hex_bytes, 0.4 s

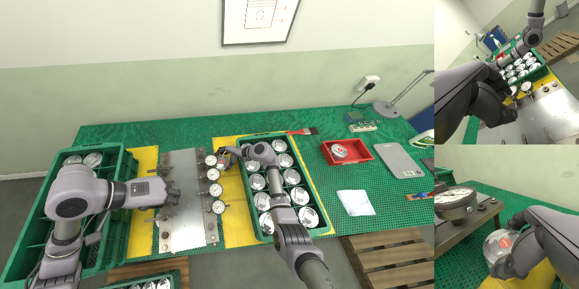R 24 712 338, -52 80 -31, -51 0 86, 76, tips 15 5 125, 25 95 125, 5 97 125, -15 90 121, -37 90 109. L -151 496 101, 17 98 5, -95 18 -26, 28, tips 15 -26 125, 22 -69 125, 5 -68 125, -11 -40 66, -27 -38 59. Base. Head 0 58. Camera 829, 0 85 53, 100 0 0

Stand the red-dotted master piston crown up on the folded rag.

8167364868008008005C8800800800800800800800800800800800800800800800800800800800800800B60800800800800800800800800800800800800800800800800800800800800
